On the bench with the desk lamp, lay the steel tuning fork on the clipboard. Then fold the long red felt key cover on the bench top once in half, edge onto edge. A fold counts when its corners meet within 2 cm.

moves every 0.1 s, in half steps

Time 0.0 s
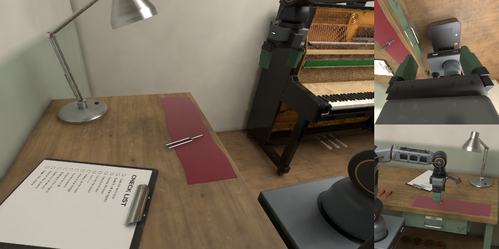C534 R576548408500600500597500526094e612498331

R500502500500500500460
R497508498500498500460
R489510496500492500460
R477512492500486500500
R468516487500480500461
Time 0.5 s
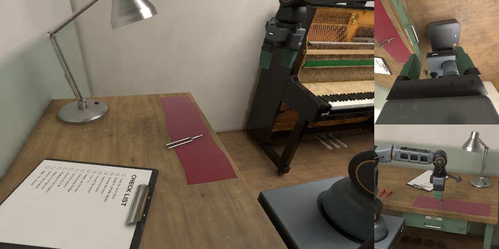C534 R573549407500600500594500533072e612498331

R459520484500474500500
R452522480500468500500
R445524479500464500500
R446526477500464500500
R446530477499464502500
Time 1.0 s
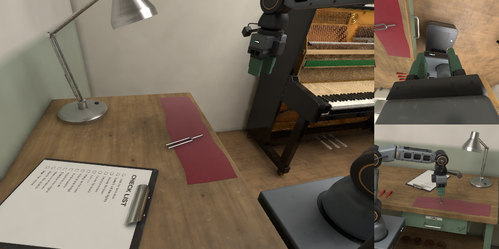C534 R560554401501600500580499560046e609498333

R446530477499466502500
R448530478500466500500
R448532478500464500500
R448534478499464502500
R448534478499464502500
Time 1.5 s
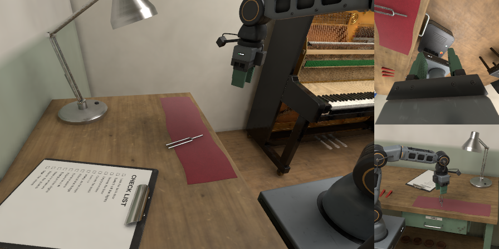C534 R546561396500600500556500583046e605499335

R448534478500466500500
R448534478500464500500
R451536477500464500500
R451538477499466502500
R451538477499466502500
